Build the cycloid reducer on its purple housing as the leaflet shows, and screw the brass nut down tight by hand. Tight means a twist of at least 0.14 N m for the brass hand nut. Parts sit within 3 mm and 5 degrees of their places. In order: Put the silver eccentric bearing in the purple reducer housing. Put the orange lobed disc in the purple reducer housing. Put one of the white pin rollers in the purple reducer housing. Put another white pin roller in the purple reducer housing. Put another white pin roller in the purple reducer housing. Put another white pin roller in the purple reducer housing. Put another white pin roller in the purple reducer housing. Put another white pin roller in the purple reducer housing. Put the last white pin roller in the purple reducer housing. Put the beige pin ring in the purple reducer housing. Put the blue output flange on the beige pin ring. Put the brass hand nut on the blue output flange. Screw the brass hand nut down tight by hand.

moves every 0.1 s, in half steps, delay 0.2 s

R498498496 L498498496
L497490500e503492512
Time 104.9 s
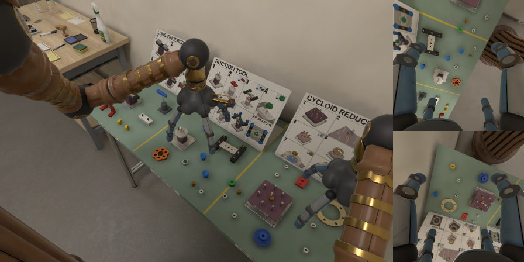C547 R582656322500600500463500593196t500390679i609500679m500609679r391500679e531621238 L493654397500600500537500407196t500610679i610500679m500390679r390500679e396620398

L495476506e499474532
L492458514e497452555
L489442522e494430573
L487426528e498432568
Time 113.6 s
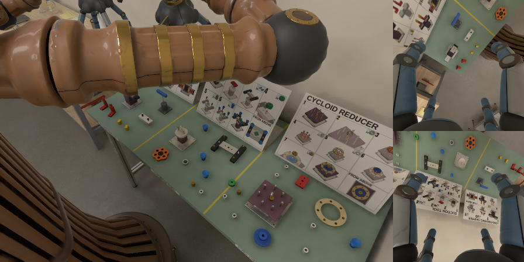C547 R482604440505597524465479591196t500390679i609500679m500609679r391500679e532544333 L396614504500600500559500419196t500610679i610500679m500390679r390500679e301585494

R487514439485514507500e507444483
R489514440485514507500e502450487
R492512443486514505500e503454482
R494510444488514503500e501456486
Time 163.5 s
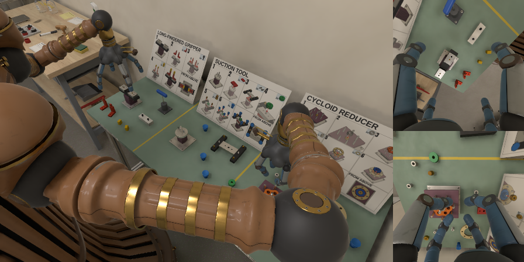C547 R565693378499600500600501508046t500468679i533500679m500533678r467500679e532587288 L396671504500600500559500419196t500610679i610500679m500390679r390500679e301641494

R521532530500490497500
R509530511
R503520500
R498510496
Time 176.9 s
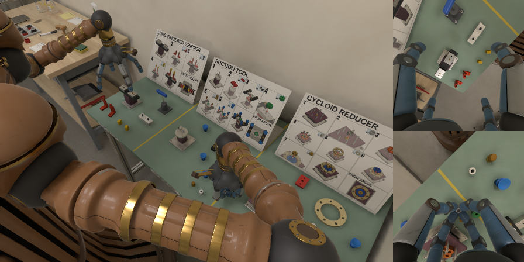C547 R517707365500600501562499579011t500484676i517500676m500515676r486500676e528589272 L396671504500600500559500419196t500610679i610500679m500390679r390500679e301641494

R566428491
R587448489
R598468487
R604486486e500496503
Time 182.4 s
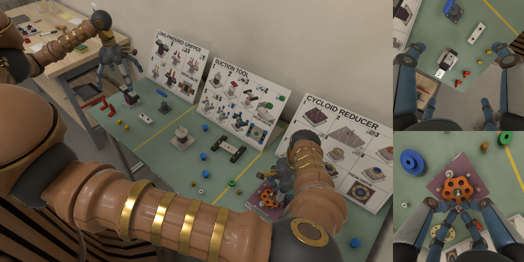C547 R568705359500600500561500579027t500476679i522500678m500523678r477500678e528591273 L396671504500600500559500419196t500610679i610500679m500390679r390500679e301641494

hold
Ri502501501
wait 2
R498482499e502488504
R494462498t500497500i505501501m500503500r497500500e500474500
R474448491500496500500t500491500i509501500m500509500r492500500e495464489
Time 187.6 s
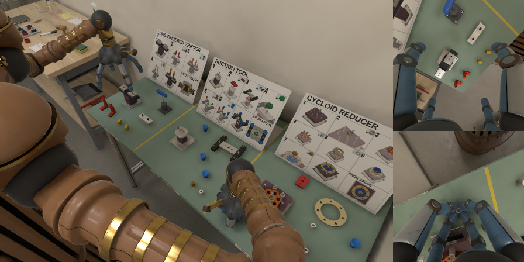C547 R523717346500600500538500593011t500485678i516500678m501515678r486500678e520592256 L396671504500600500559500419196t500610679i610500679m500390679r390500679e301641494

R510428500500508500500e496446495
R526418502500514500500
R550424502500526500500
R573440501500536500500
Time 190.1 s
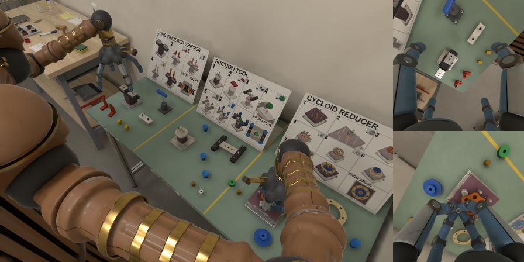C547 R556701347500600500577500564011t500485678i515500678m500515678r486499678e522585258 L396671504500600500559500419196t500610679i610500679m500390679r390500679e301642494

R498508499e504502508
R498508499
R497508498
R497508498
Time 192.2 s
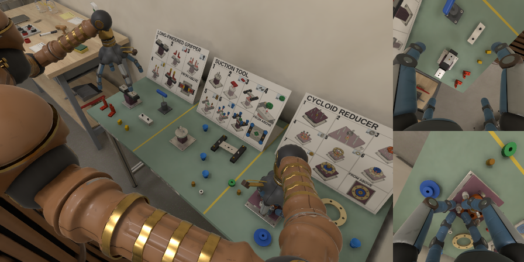C547 R556705346500600500577500564027t500478678i523501678m500524678r478500678e522588259 L396671504500600500559500419196t500610679i610500679m500390679r390500679e301642494

Ri502499501m500498500
Ri500499501m500497500
Rm500496499
Ri499499500
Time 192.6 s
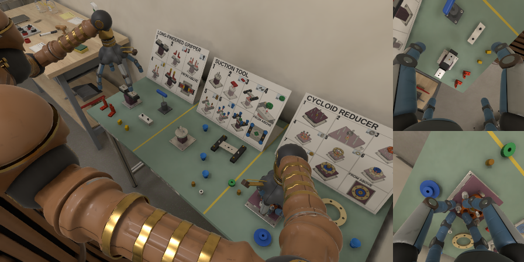C547 R556705347500600500577500564028t500478678i526500679m500525679r478500678e522587259 L396671504500600500559500419196t500610679i610500679m500390679r390500679e301642494

R498490499i499499500m500499500
R498474499i498499500
R486458502500502500500t500493500i504499499m500506500r493500500e500470503
R465446511500508500500t500489500i508500499m500510500r489500500
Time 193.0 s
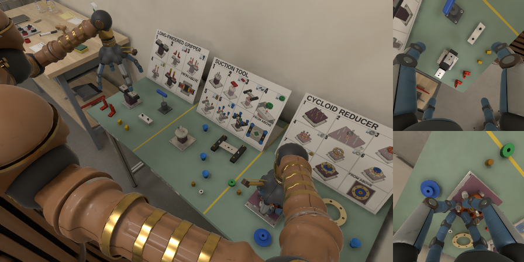C547 R556702347500600500577500564026t500478678i525500680m500523679r478500678e522586259 L396671504500600500559500419196t500610679i610500679m500390679r390500679e301642494

R442448522500516500500
R421464531499524502500
R410476536499526502500e509486521
R404488537500528500500e511492525
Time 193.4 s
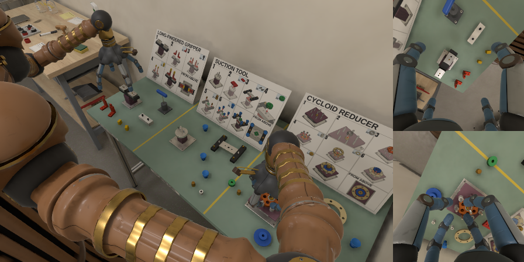C547 R544692351500600500584500554045t500467678i532500679m500532679r468500678e521579259 L396671504500600500559500419196t500610679i610500679m500390679r390500679e301641493

R403496536500528500500e513506527
R402498533500528503500e515512531
R401498535500528503500e518514533
R403502536502528501500e520524541
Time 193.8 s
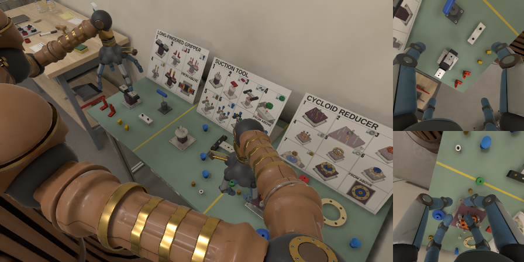C547 R523691360500600500594500535047t500467678i533500679m500533679r467500678e524579264 L396671504500600500559500419196t500610679i610500679m500390679r390500679e301641494

R403508536500528500500e523532554
R405510535499528502500e524536559
R417518529500524503500e519544553
R438530522502518501500e514548542 Le503500502
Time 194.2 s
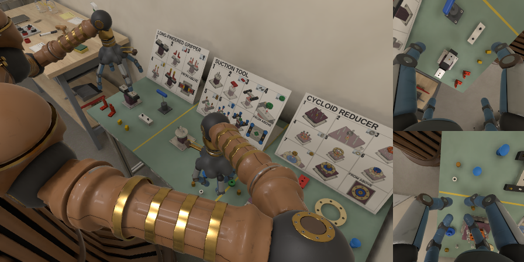C547 R501692368500600499599500514047t500467678i533500679m500533679r467500678e529585275 L396671504500600500559500419196t500610679i610500679m500390679r390500679e301641494

R459534512502512501500e508544530
R480530503e503530517
R495520496
R500508497
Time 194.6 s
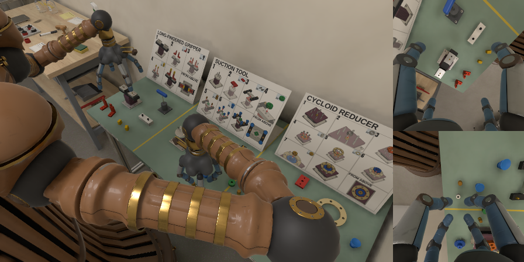C547 R492699371500600500600500504047t500467678i533500679m500533679r467500678e531593282 L396671504500600500559500419196t500610679i610500679m500390679r390500679e301641494

R500500497500500500500
hold
hold
R498516499t500505500i495500500m500495500r505500500
R500536497t500509500r509500500
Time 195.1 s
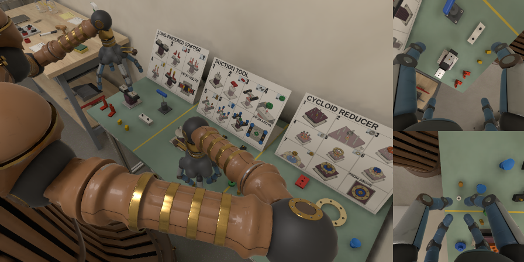C547 R492700371500600500600500504047t500467678i533500679m500533679r467500678e531594282 L396671504500600500559500419196t500610679i610500679m500390679r390500679e301641494

R501552498t500504500i495500500m500494500r504500500
R501558498t500504500i495500500m500494500r505500500e499540509
R501556498t500501500i498500499m500497499r502500499e500534507
R501544498t500505498i493500497m500494496r507500497e498530506
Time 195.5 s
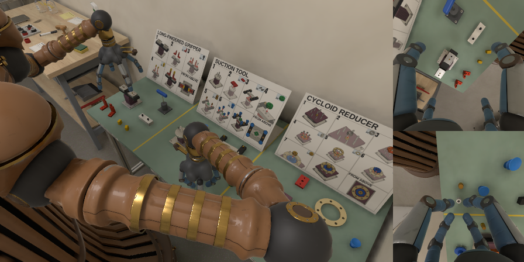C547 R492709371499600499600501504035t500473678i528500679m500527679r473500679e530602283 L396671504500600500559500419196t500610679i610500679m500390679r390500679e301641494

R500530497501500498500t500499500i499500500m500498499r501500500e498522503
R498520496t500503499i495500498m500494498r504500498e499514502
Rt500505497i491500496m500490496r508500496
Rt500509496i487500494m500487494r512500494
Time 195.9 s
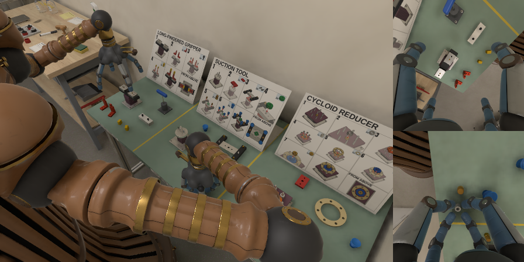C547 R492718371500600500600500504028t500476678i524500678m500523677r477500677e530607284 L396671504500600500559500419196t500610679i610500679m500390679r390500679e301641494

Rt500501502i501500503m500502503r499500503
Rt500495504i509500505m500508505r491500505
Rt500496501i503500501m500504502r496500502
Rt500505497i491500496m500491496r509500496
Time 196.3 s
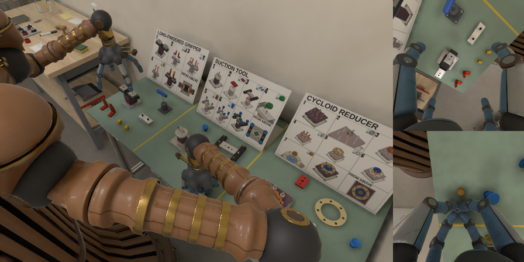C547 R492719371500600500600500504017t500480677i518500677m500516676r482500676e530607284 L396671504500600500559500419196t500610679i610500679m500390679r390500679e301641494

Rt500510495i485500493m500485493r515500493
Rt500501502i500500502m500500502r500500502
Rt500496502i504500502m500505503r496500502
Rt500500499i498500499m500499499r502500499
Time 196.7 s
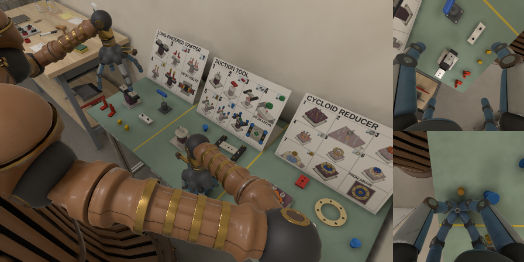C547 R492719371500600500600500504012t500482676i515500676m500513675r484500675e530607284 L396671504500600500559500419196t500610679i610500679m500390679r390500679e301641494

Rt500507496i489500494m500490494r511500494
Rt500509496i488500494m500488494r512500494
hold
hold
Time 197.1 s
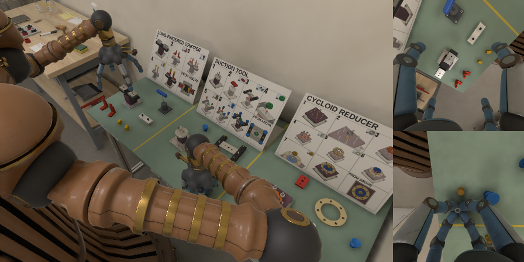C547 R492719371500600500600500504012t500482676i515500676m500513675r484500676e530607284 L396671504500600500559500419196t500610679i610500679m500390679r390500679e301641494

hold
hold
R500490497
R500478497
R501464498
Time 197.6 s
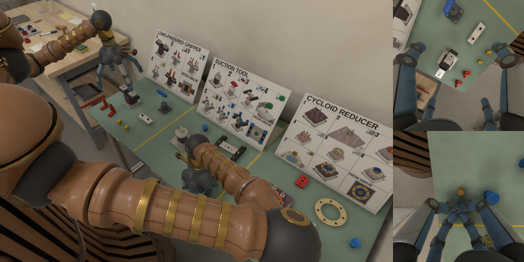C547 R492719371500600500600500504011t500482677i515500676m500513676r484499676e530606284 L396671504500600500559500419196t500610679i610500679m500390679r390500679e301641494

R504452498
R515438496500496500500e503450490
R530432492500492500500e501434481
R554436487500486500500e496432472
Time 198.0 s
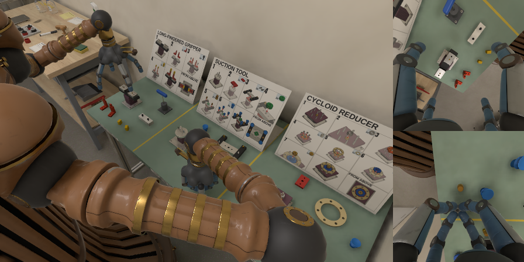C547 R493710371500600500600500505011t500482677i515500676m500513676r484499676e530599281 L396671504500600500559500419196t500610679i610500679m500390679r390500679e301641494

R576448483500482500500e491434469
R590464481500478500500
R597480479500478500500
R597492479500478500500
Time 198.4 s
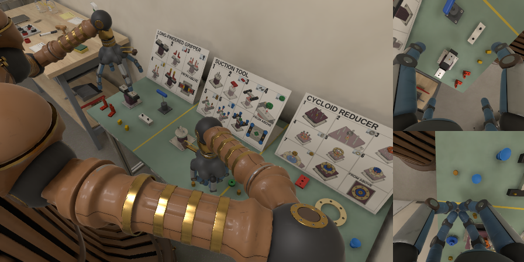C547 R507697369500600500599500516011t500482677i515500676m500513676r484499676e528584274 L396671504500600500559500419196t500610679i610500679m500390679r390500679e301641494

R594496479500480500500
R586498480500482500500e495488489
R577500482500482500500
R565502485501484498500
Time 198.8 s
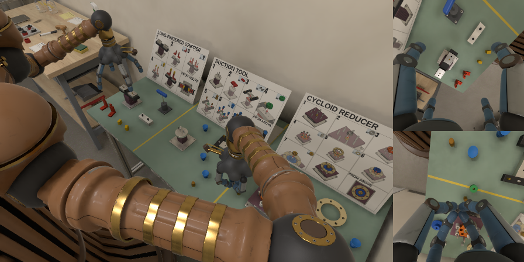C547 R528695364499600500595501532011t500482677i515500676m500513676r484499676e526581269 L396671504500600500559500419196t500610679i610500679m500390679r390500679e301641494

R554504490501488498500
R544504490500490497500
R533506492500492497500
R519508494
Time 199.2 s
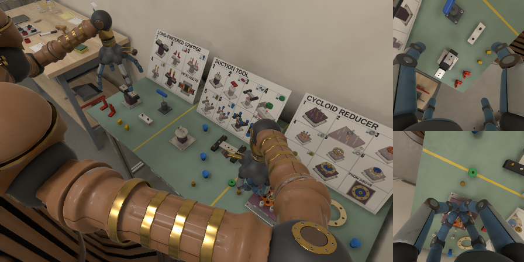C547 R543696362499600500590501543011t500482677i515500676m500513676r485499676e526582268 L396671504500600500559500419196t500610679i610500679m500390679r390500679e301641494

R510508497
R501504498
hold
hold
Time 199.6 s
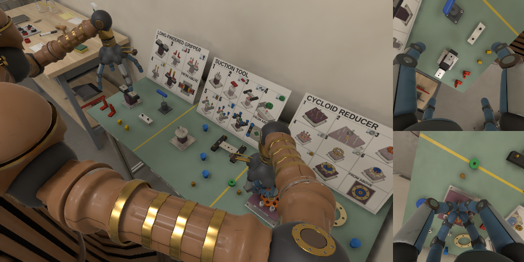C547 R547698361500600500589500545011t500482677i515500676m500513676r485499676e526583268 L396671504500600500559500419196t500610679i610500679m500390679r390500679e301641494

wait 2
R500500500
R500504503e505500514
R499508502
R499508502
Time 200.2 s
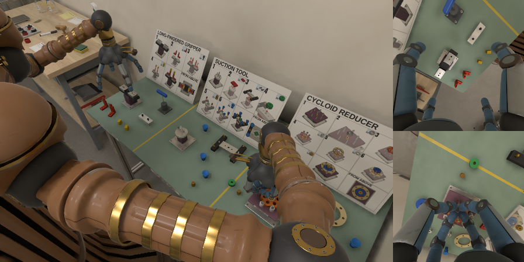C547 R547698361500600500589500545011t500482677i515500676m500513676r485499676e526583269 L396671504500600500559500419196t500610679i610500679m500390679r390500679e301641494

R498508499
R498510499
R500510497
R498512496499500502500
